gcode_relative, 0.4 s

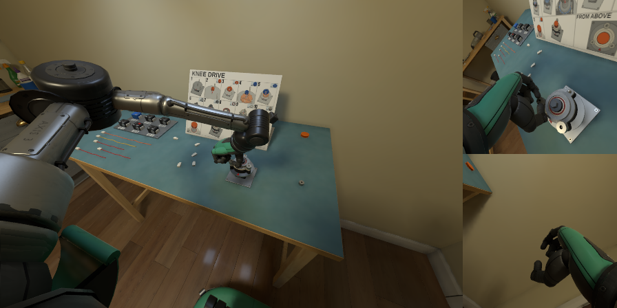R 454 -439 133, 62 -33 -71, 78 23 58, 15, tips 17 26 107, 17 68 108, 6 43 74, -10 40 66, -21 39 60. L 469 189 68, -1 1 -100, -33 -94 0, 4, tips 17 -33 106, 19 -60 107, 6 -43 72, -10 -40 64, -21 -39 58. Base. Head 22 36. Camera 136 32 452, 67 30 -68, 37 -93 -5

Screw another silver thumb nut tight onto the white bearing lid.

T1 G91 G1 X0.0 Y0.0 Z0.0 A0.0 B0.0 C0.0 S14.4
T2 G91 G1 X3.5 Y1.6 Z-1.8 A-0.4 B0.2 C-47.5 S0.0
T2 M100 (thumb) -0.2 -3.9 -2.0
T2 M100 (index) 0.3 1.8 -1.4
T2 M100 (middle) 0.0 0.1 -2.2
T2 M100 (ring) 0.0 0.6 -2.2
T2 M100 (little) -0.3 -0.1 -2.1
